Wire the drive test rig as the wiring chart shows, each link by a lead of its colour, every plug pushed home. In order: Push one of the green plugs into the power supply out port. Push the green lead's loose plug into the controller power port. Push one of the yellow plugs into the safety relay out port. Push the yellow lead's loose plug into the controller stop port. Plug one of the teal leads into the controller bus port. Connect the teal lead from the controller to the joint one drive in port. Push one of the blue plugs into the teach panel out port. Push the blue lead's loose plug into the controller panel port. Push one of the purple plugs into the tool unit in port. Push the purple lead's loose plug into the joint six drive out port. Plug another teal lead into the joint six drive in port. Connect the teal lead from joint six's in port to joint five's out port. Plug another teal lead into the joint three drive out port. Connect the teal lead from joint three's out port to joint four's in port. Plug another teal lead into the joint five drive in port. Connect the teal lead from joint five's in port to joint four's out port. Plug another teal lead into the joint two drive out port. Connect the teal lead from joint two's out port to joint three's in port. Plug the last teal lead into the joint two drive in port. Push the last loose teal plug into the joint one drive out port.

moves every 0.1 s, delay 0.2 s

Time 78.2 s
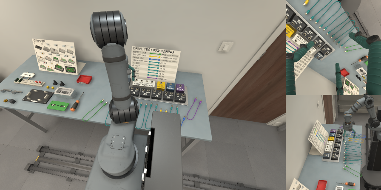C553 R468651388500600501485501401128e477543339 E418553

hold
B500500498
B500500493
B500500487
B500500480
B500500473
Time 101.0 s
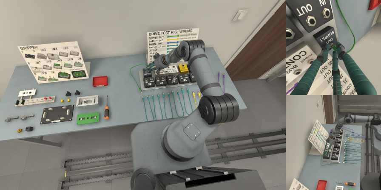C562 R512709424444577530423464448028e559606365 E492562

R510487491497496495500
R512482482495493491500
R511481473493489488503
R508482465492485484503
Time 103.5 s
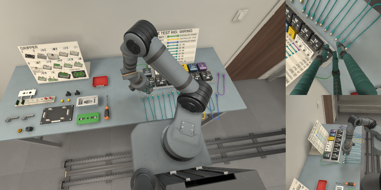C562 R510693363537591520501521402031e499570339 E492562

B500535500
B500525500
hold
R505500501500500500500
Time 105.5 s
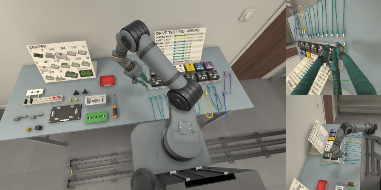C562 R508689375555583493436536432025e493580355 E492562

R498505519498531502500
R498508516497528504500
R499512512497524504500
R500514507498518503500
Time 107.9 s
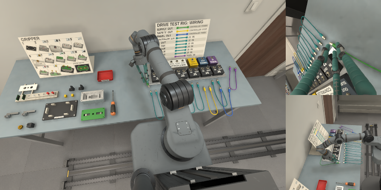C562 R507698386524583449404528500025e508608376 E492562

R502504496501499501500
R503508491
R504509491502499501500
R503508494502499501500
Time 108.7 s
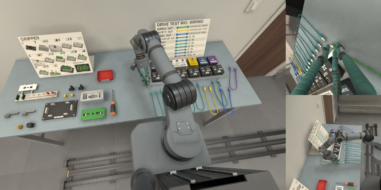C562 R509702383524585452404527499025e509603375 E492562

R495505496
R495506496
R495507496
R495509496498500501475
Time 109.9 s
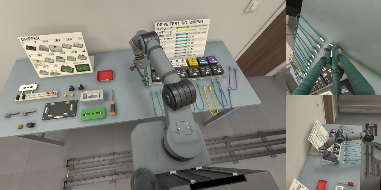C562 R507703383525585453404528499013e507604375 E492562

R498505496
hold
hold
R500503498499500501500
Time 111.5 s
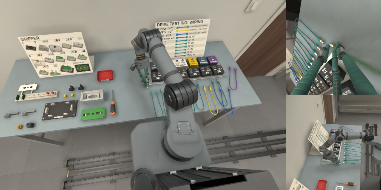C562 R507703382520586453404525506022e510601375 E492562

hold
R500500500e501499499
R500495500e501494499
R500486500e501486500
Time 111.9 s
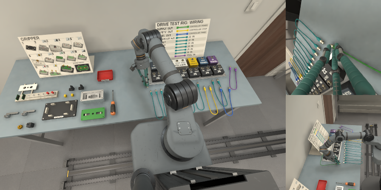C562 R507703382520586453404526506016e510601375 E492562

R500478500e501478500
R500474500e500474500
R500474500e500475500
R499476500e500477500
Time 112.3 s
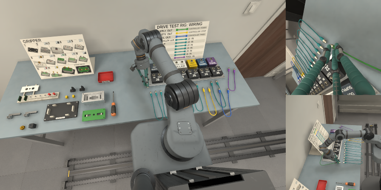C562 R507703382520586453404526506016e510602375 E492562

R500482500e500482501
R500490500e499490501
hold
hold
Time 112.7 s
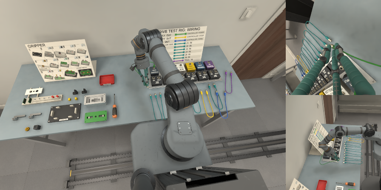C562 R507703382520586453404526506016e510602375 E492562

R500500500
hold
hold
R506496501501500506500
R512493502501499513500
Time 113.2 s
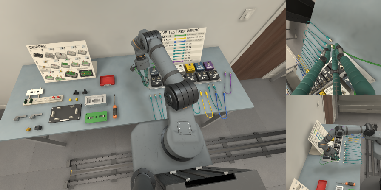C562 R507704382520586453404526506016e510602375 E492562

R522491504503499520500
R531491505505499525500
R539491505508499528500
R544493506511499529500
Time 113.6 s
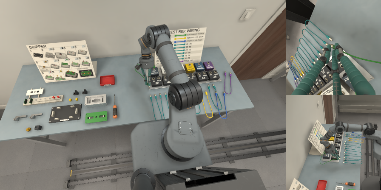C562 R513701382506589455401509505016e522594375 E492562

R545495507515500528500
R543496510518501526500
R538497517522502523500
R532499526525504520500
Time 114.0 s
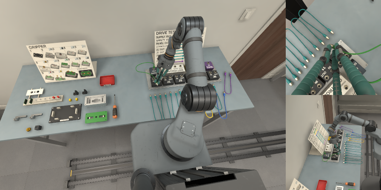C562 R530699385468590470406467500016e555584372 E492562

R523501535527506516500
R517503542529508512500
R513503548530510507500
R512503550529512504500e516524488
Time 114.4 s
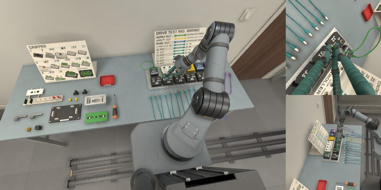C562 R544698396441581504420442487016e581587365 E492562

R510505547527513500500
R507507543525513497500
R502509534520512495500
R499509526514510495500
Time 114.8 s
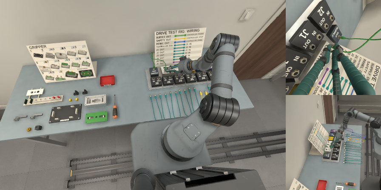C562 R549701416440566544421444475016e588597360 E492562

R498507516509507497500
R497504508505505498500
R497502503
R498501501
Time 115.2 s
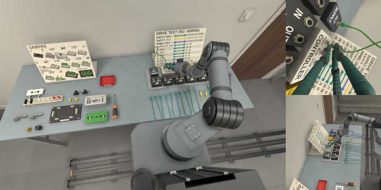C562 R550704427451557566414455475016e584606360 E492562

hold
hold
hold
hold
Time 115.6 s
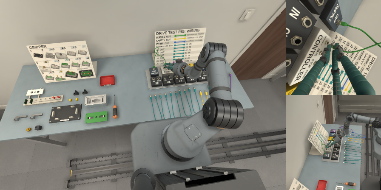C562 R549705428453557568413456477016e582606360 E492562

R500496494494498500500
R499492486488496499500
R498491478481494497500
R498491473476492496500
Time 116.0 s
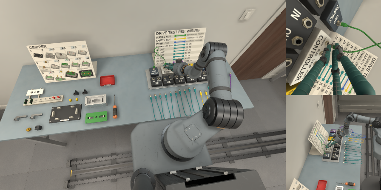C562 R549704427452559565414455477016e582604360 E492562

R498494472476490495500
R499497471477489494500
R499499470478489492500
R498502465478487488500
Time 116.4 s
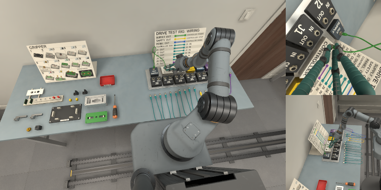C562 R549700416450578538413454482016e581589363 E492562

R497506461478485484500
R497511459481484480500
R498515460485483476500
R497518462490485473500
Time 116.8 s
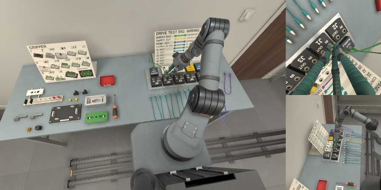C562 R548701401460592502410462478016e571583368 E492562

R497518467493487473500
R497517475496490477500
R497517483499492481500
R498517491500494486500
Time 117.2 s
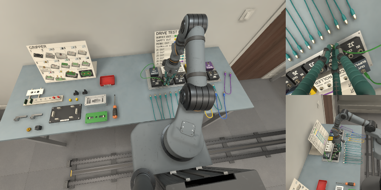C562 R547708385497598482408491463016e550582373 E492562

R499516497500497490500
R499515499500498493500
R499512500501498495500
R500508500501499497500
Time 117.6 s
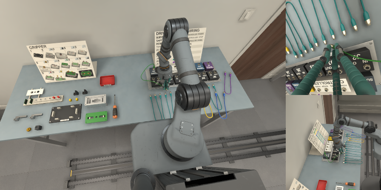C562 R546716381520596481411510455016e535589375 E492562

R500504499500500498514
R501500499
R502498499
hold
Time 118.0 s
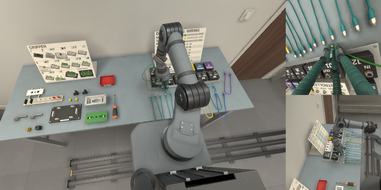C562 R546720381525595482412515454017e532593376 E492562

R500499500
hold
hold
hold
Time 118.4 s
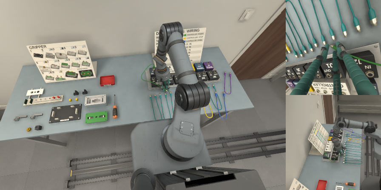C562 R546719380526595482412515454030e532593375 E492562

hold
R504498498507497500500
R505497495513495500500
R502499495515494500500
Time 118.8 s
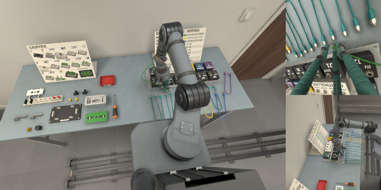C562 R546719380526595482412515454030e532592375 E492562

R499502500514495500470
R497504502508497501500
R496503502
R497502502
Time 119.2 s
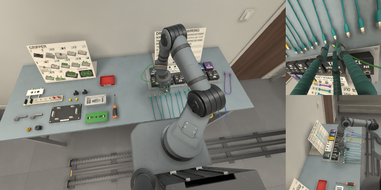C562 R547719379526596504416525451029e533590364 E492562

R499501501500500500500
R500500500
hold
hold
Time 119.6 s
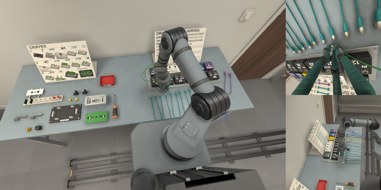C562 R546720380526596506417525451017e533591362 E492562

hold
R501498499500500500514
R502496498
hold
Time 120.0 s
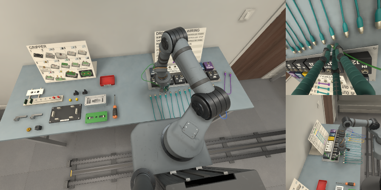C562 R546720380526596507417525451016e533591362 E492562

hold
hold
hold
hold
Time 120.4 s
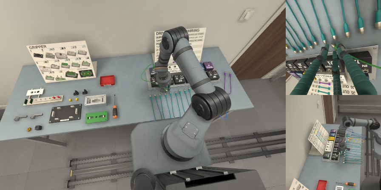C562 R546719379525596507417525451030e534590362 E492562

hold
R499502501500498500500
R498503501500496500470
R498502502
R498502502
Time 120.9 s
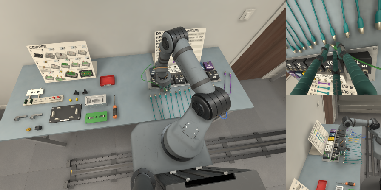C562 R546719379525596507418525449030e534590362 E492562

hold
hold
hold
R500490501502502504500
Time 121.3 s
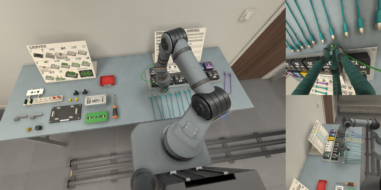C562 R545720380525596507419525448017e533591362 E492562

R501480504504504509500
R503473511507507515500
R505470521509510520500
R506471535511512524500
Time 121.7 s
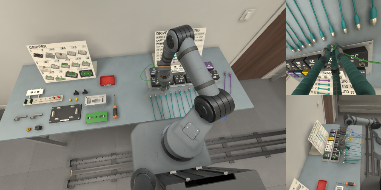C562 R546715381520598510416522451017e538586359 E492562

R506475546514512527500
R506481554517512528500
R507487557519512527500e549526486
R506496556519510525500e541541489
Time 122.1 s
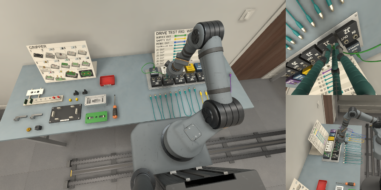C562 R548702398485595529405494470017e560577353 E492562

R504503553519508522500
R502507544518507518500
R500509532515506513500
R498508519510504508500
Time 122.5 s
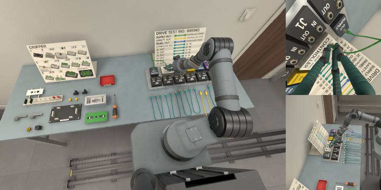C562 R549701421461574555408468478017e577592351 E492562

R497506510505502504500
R499503504502501502500
R500501501
hold
